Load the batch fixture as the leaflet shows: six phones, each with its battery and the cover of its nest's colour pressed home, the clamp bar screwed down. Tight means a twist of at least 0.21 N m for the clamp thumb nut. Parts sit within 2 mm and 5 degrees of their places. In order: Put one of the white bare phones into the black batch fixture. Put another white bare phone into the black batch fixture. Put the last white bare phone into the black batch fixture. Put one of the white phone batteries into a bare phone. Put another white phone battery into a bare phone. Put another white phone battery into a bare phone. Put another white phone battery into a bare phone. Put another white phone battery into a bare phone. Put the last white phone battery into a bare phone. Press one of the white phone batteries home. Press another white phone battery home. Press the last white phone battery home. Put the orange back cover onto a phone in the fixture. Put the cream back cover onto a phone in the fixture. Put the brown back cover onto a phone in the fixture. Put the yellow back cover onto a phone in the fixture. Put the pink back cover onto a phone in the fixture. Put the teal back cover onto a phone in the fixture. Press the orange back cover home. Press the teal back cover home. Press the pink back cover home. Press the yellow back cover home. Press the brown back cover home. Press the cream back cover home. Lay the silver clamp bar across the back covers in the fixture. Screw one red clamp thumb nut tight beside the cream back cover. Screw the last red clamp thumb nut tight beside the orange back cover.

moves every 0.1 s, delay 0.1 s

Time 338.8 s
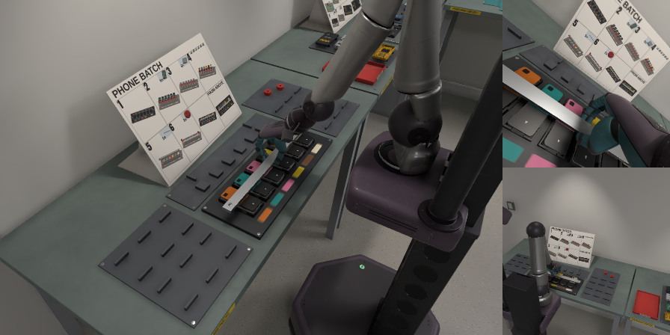C542 R515675456500600500415500552020t515528624i524563625m507563625r490543556l478542551e574543436

hold
R502505500
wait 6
R502503500
R502502500
R502501501
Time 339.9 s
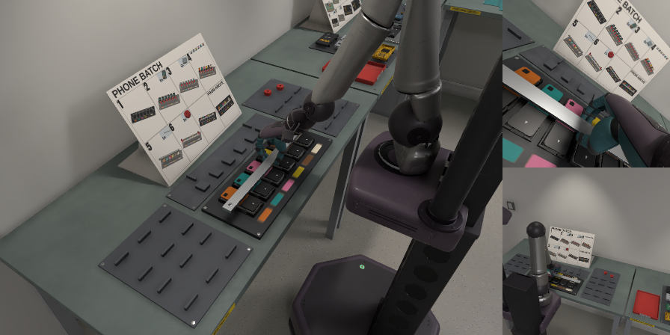C542 R515675456500600500415500552020t515528624i524563625m507563625r490543556l478542551e573543436

R502501501t503532488i498487496m499485494
hold
R502501501
hold
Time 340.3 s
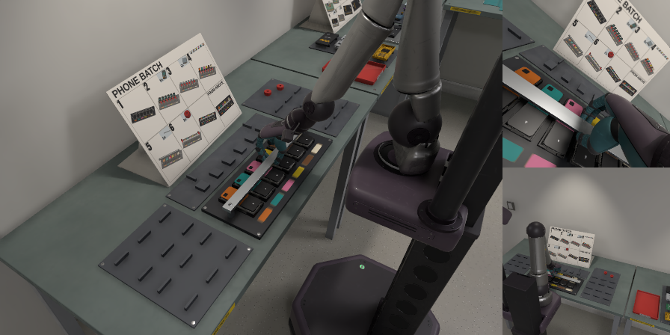C542 R515675456500600500415500552020t515528624i524563625m507563625r490543556l478542551e574543436

hold
R502502501
hold
R501500500
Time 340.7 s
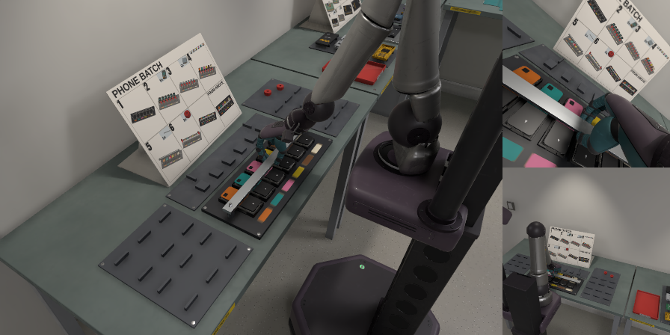C542 R515676456500600500415500552020t515529624i524564625m507564626r490543556l478542551e573543436

hold
hold
hold
hold
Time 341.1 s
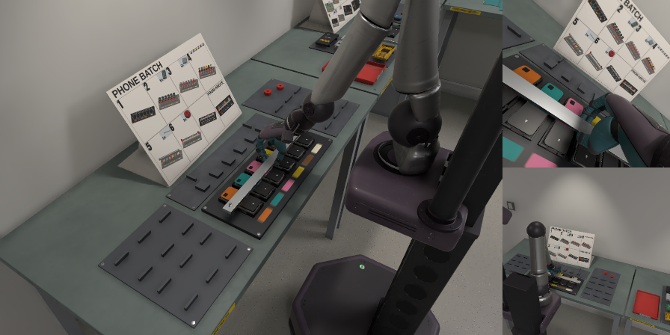C542 R515676456500600500415500552020t515529624i524564625m507564626r490543556l478542551e573543436

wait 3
R502500500
R502501500
hold
R501501501t503530488m499483492
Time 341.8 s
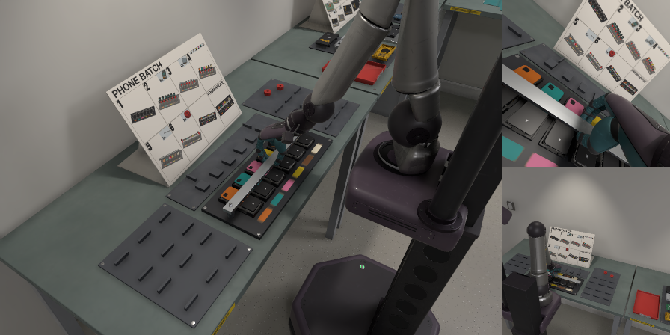C542 R515676456500600500415500552020t515529624i524564625m507564626r490543556l478542551e572543436

R501501501
hold
hold
hold
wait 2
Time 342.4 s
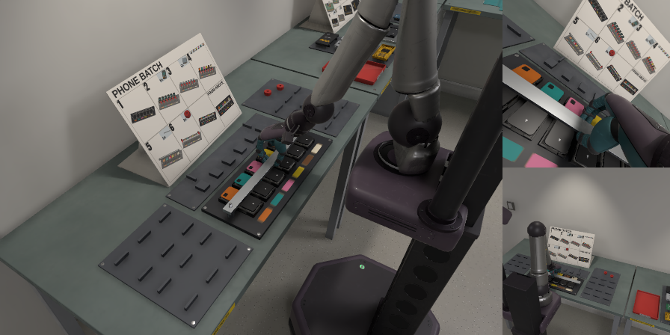C542 R515677456500600500415500552020t515529624i524564625m507563625r490543556l478542551e572543437

hold
hold
R501500500
R501501500
hold
R501501500500500499500
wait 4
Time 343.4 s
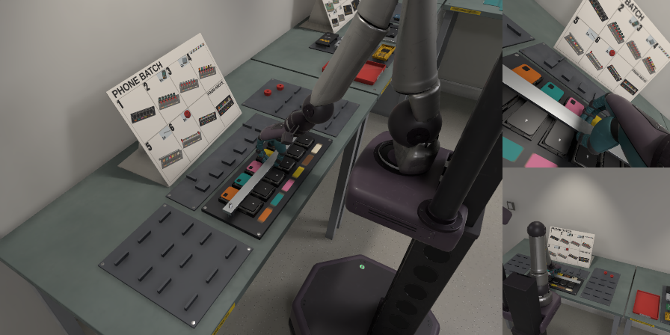C542 R515677456501600500415500552020t515528624i524563625m507563625r490543556l478542551e571543436

R501502500t501516495i499493498m499491497
Rt500501500i500499500m500499500
Rt500498500i500502500m500502500
Rt500497500i500505500m500505500
Rt500494499i500510500m500510500r500499502l500499501
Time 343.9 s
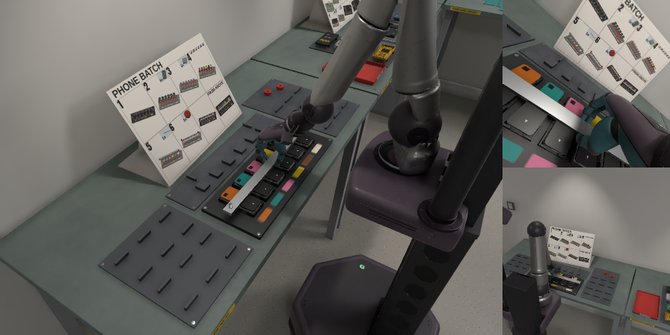C542 R515677456500600501415500552023t515526625i524563625m507564625r490543556l478542551e571544436

Rt500494499i500511500m500510500r500498504l500500503
R502501500500500500500t500497500i500511501m499509501r500499503l500499503
Ri500509501m499506501r500499506l501498506
hold
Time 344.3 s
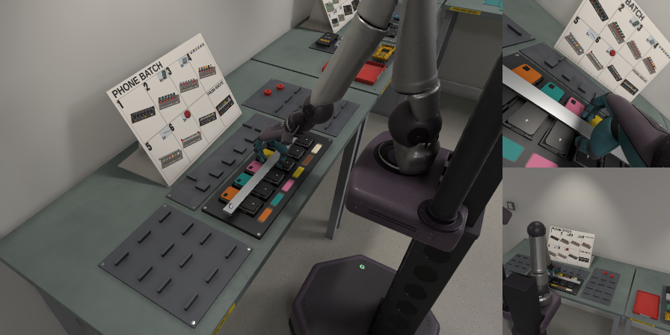C542 R515677456501600500415500552038t515520624i523572625m507573625r490541560l478541553e571544436

Rt500501500r500499505l500500503
Rm500501501r500500502l500500502
R500501501i501502501r500500502
Ri501501501m500500501r500500501
